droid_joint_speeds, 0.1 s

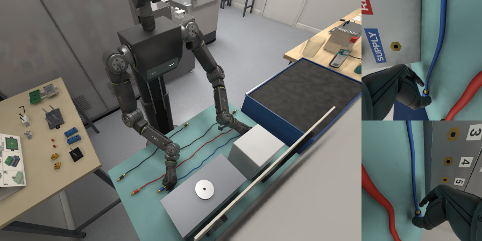R joints 12 11 -22 76 -43 -64 21, 527 -299 14, -2 -74 -67, 100 -3 0, 15, tips 12 20 105, 12 59 106, 5 37 63, -8 34 55, -17 33 50. L joints 25 25 -51 73 -24 -71 36, 546 298 15, 2 74 -67, -100 3 0, 15, tips 12 -20 105, 12 -59 106, 5 -37 63, -8 -34 56, -18 -33 50. Torso joints 899. Base. Camera 824 -344 921, -53 32 -79, 58 81 -6

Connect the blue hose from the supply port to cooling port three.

[0.02, 0.02, -0.03, -0.03, 0.02, -0.01, 0.03, 0.81, 0.000, 0.000, 0.000, 0.000, 0.000, 0.000, 0.000, 0.000, 0.000, 0.000, 0.000, 0.000, 0.000, 0.000, 0.000, 0.00, 0.00, 0.00, 0.00, 0.00, 0.00, 0.00, 0.81, 0.000, 0.000, 0.000, 0.000, 0.000, 0.000, 0.000, 0.000, 0.000, 0.000, 0.000, 0.000, 0.000, 0.000, 0.000, 0.000, 0.000, 0.000, 0.00]
